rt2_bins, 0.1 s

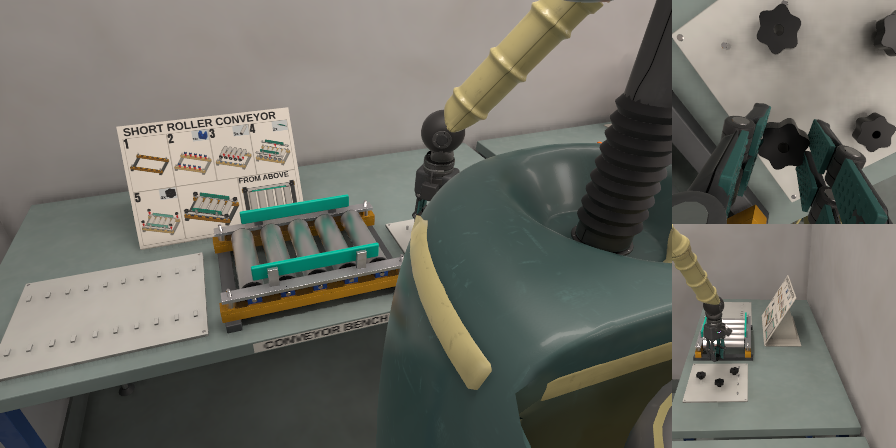R 586 -176 74, 1 0 -100, -76 -65 0, 36. Base. Camera -157 282 659, 79 -24 -56, -31 -95 -2

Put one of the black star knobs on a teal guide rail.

0 130 134 150 129 128 137 196 128 128 128
